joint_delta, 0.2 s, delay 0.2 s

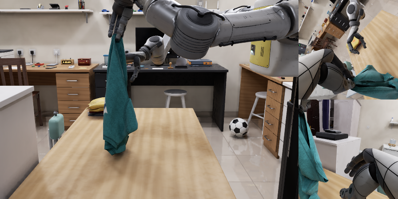R joints 76 65 -100 112 -13 -22 141, 652 -83 1021, 15 58 -80, 94 18 30, 39, tips 14 23 134, 25 78 135, 6 79 135, -11 79 132. L joints 70 44 -28 86 -100 91 141, 657 118 1195, 29 15 -95, -18 98 10, 0, tips 17 -42 135, 25 -55 136, 6 -52 136, -11 -51 132. Torso joints 754. Base. Camera 528 1154 1222, 2 -97 -24, -100 -2 0

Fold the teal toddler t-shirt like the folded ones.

R418488558462459537574499t500500500i500499500m500499500r500500500 L505501501497503504500500t502482493i497512496m500505497r500499500 T501 B500500500
